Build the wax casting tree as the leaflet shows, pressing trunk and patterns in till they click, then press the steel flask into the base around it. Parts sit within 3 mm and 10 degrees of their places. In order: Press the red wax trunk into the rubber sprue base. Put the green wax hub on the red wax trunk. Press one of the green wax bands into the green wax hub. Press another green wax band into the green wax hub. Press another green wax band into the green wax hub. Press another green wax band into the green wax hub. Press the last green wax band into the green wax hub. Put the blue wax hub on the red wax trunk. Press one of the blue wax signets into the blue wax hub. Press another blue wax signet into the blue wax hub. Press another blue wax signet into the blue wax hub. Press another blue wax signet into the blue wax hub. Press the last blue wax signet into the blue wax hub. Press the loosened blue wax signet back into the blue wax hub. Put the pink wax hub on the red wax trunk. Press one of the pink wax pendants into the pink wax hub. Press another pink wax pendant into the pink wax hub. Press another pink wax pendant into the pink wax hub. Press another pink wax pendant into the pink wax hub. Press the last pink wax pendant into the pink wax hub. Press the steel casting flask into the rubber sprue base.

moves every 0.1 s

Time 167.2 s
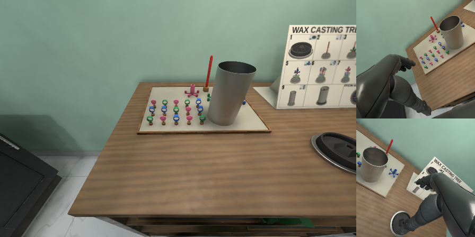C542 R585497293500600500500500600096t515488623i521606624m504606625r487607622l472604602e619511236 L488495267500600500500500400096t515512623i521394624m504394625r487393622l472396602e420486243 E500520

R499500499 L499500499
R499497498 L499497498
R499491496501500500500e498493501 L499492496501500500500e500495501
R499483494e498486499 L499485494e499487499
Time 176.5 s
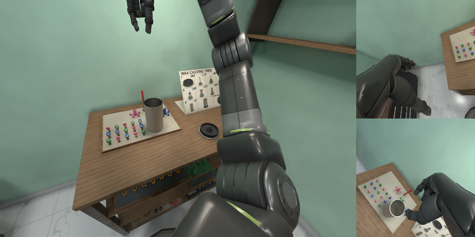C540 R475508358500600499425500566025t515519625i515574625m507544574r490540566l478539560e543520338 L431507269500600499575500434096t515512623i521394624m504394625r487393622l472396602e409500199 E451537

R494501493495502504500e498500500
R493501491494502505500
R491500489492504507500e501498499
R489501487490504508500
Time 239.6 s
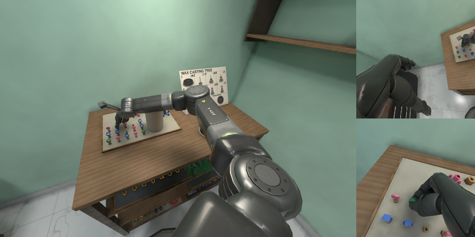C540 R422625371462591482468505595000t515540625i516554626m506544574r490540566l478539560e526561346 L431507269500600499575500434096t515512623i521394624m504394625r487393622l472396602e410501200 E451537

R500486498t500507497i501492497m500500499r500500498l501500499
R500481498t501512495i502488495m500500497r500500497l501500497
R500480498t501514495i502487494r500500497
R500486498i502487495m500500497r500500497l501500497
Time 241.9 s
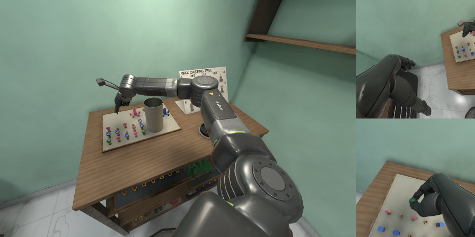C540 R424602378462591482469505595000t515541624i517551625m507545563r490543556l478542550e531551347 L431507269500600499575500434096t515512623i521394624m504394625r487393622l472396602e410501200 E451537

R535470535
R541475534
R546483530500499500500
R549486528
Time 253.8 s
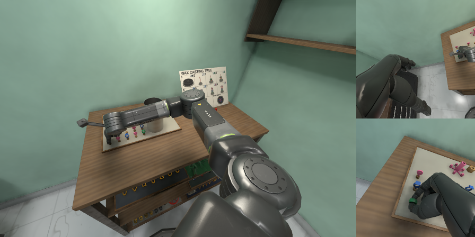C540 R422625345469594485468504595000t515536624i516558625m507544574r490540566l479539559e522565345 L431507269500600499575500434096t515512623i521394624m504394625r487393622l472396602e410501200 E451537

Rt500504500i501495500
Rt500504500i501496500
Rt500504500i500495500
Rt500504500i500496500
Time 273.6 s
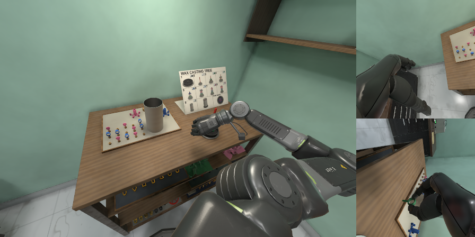C540 R531607350461577551420498440006t515532624i516561626m507545563r490543556l478542551e617574283 L431507269500600499575500434096t515512623i521394624m504394625r487393622l472396602e409501200 E451537

R558497518e500507493
R555498524
R552501530500499499500
R544504533500498499500
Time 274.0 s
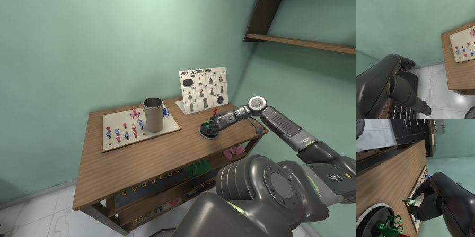C540 R553607359459577549421498439006t515532624i516561626m507545563r490543556l478542551e617577281 L431507269500600499575500434096t515512623i521394624m504394625r487393622l472396602e409501200 E451537

R533507533
R519511525
R508514513
R503513503
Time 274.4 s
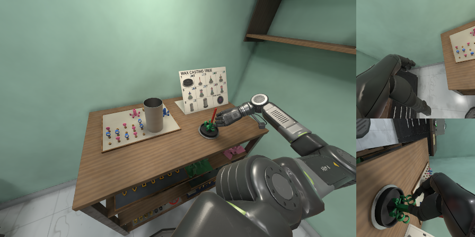C540 R562611369459577549422497438006t515532624i516561626m507545563r490543556l478542551e615576288 L431507269500600499575500434096t515512623i521394624m504394625r487393622l472396602e409501200 E451537

R501507500
hold
hold
hold
hold
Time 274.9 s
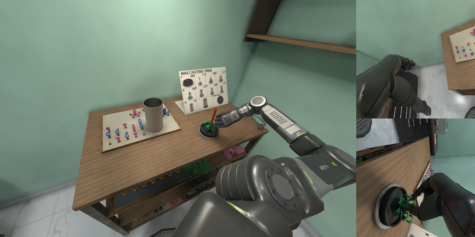C540 R562613369459577549422498438006t515532624i516561626m507545563r490543556l478542551e615576288 L431507269500600499575500434096t515512623i521394624m504394625r487393622l472396602e409501200 E451537

hold
R499501498499500502500
R499502498498500503500
R500505499498500502500
R500508499t502510497
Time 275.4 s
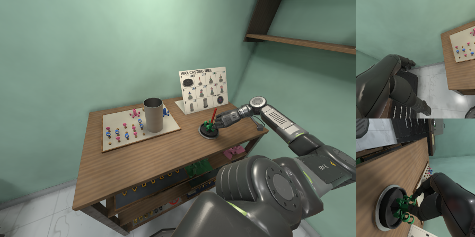C540 R562613369458577547422495438006t515532624i516561626m507545563r490543556l478542551e615577289 L431507269500600499575500434096t515512623i521394624m504394625r487393622l472396602e409501200 E451537

R500510498
R501509498
R501505499
hold
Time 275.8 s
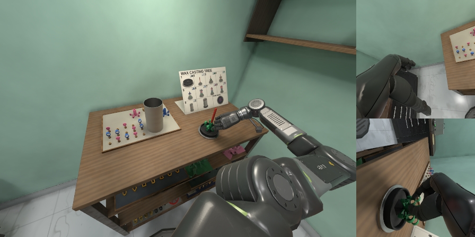C540 R562617369457577547422495438006t515532624i516561626m507545563r490543556l478542551e615577289 L431507269500600499575500434096t515512623i521394624m504394625r487393622l472396602e409501200 E451537

R501500499
R501497499
hold
hold
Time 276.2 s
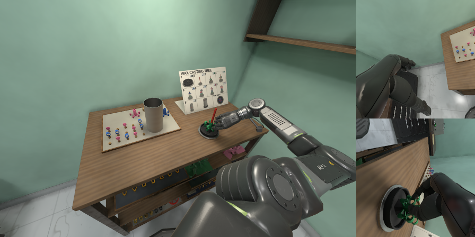C540 R562616369458577547422495438006t515532624i516561626m507545563r490543556l478542551e615577289 L431507269500600499575499434096t515512623i521394624m504394625r487393622l472396602e409501200 E451537

hold
hold
hold
Rt501505499i500495498
R500499498t499500500i500499500
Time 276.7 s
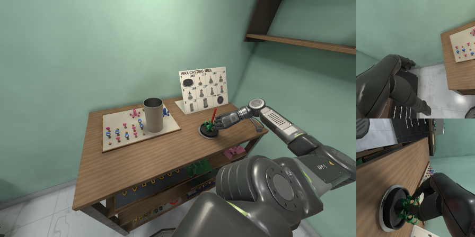C540 R562616369458577547422495438007t515531624i516561626m507545563r490543556l478542551e615577289 L431507269500600499575500434096t515512623i521394624m504394625r487393622l472396602e409501200 E451537

Rt500499500i500501500
Rt500499500i500501500
Rt501498500i500502500
Rt501497500i500503500
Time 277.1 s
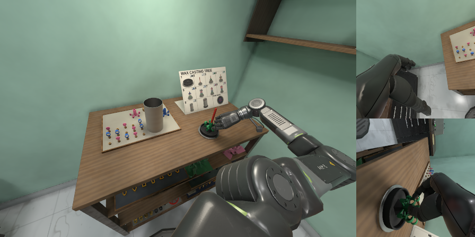C540 R562616369458577547422495438010t515529624i516563626m507545563r490543556l478542551e615577289 L431507269500600499575500434096t515512623i521394624m504394625r487393622l472396602e409501200 E451537

Rt500496500i500505500m500499504r500499502l500499503
Rt500498500m499499506r500498506
Rm499500506r500499505l501498506
Rm500500503
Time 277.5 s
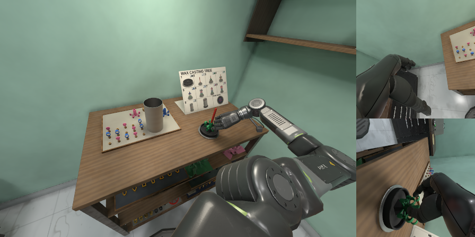C540 R562616369458577547422495438014t515526624i516568626m506544567r490541560l478541554e615577289 L431507269500600499575500434096t515512623i521394624m504394625r487393622l472396602e409501200 E451537

R500495499500501500500i499500499m500500502r500500502l500500503
R499487498499502500500m500500502r500500502l500500502
R495482495498505499500m500500502l500500502
R488482491495510497500m500500502r500500502
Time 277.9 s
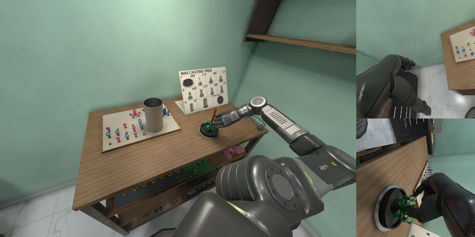C540 R562613369459578547421494440015t515526624i515568625m506544571r490541563l478540558e616576288 L431507269500600499575500434096t515512623i521394624m504394625r487393622l472396602e409501200 E451537

R480484489493515495500t500495500i500504500m500500502
R476485490492517495500m500500502
R473486493492518495500m500500502r500499501
R472488498491518496500
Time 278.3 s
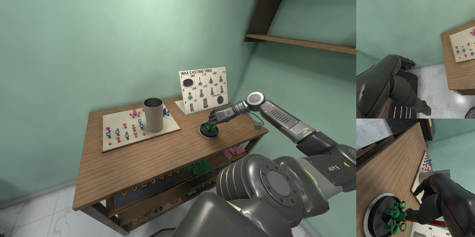C540 R553606366475585546409495460021t515522624i515572625m506544573r490541565l478539559e617570286 L431507269500600499575500434096t515512623i521394624m504394625r487393622l472396602e409501200 E451537

R471489503491518497500
R472491508491518498500
R473492511491518498500e491484530
R475494514490518498500e489488532
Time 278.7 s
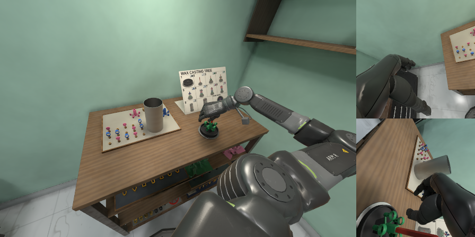C540 R543603368490592539401496484021t515521624i515572625m506544574r490540566l478539559e616563293 L431507269500600499575500434096t515512623i521394624m504394625r487393622l472396602e409501200 E451537

R476495517490518499500e486489535
R477496518490518500500
R478496520491519500500
R479498519491519501500
